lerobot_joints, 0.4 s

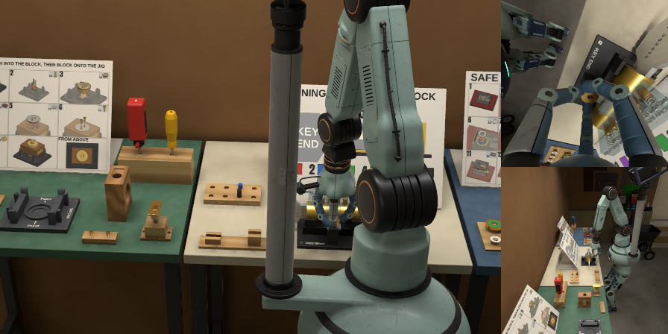R joints -20 19 146 -9 11 34, 263 94 72, 0 -1 -100, 100 -9 0, 13, tips 0 -7 144, 11 -3 142, -18 17 145. Torso joints 318. Base. Camera -1268 193 1163, 85 5 -53, 7 -100 1
{"j1.pos": -19.6, "j2.pos": 19.4, "j3.pos": 145.5, "j4.pos": -9.2, "j5.pos": 11.4, "j6.pos": 33.7, "grip.pos": 9, "thumb_x.pos": 0.0, "thumb_y.pos": -7.2, "thumb_z.pos": 143.8, "index_x.pos": 10.8, "index_y.pos": -2.9, "index_z.pos": 142.0, "middle_x.pos": -17.9, "middle_y.pos": 16.9, "middle_z.pos": 145.1, "t1.pos": 318.5, "forward.pos": 0.0, "left.pos": 0.0, "turn_left.pos": 0.0}

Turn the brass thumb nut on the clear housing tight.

{"j1.pos": -19.5, "j2.pos": 19.3, "j3.pos": 145.0, "j4.pos": -7.4, "j5.pos": 11.9, "j6.pos": 41.3, "grip.pos": 18, "thumb_x.pos": 0.0, "thumb_y.pos": 19.2, "thumb_z.pos": 123.6, "index_x.pos": -22.0, "index_y.pos": 2.4, "index_z.pos": 123.1, "middle_x.pos": 12.8, "middle_y.pos": -18.8, "middle_z.pos": 113.0, "t1.pos": 318.6, "forward.pos": -0.1, "left.pos": 0.0, "turn_left.pos": 0.0}
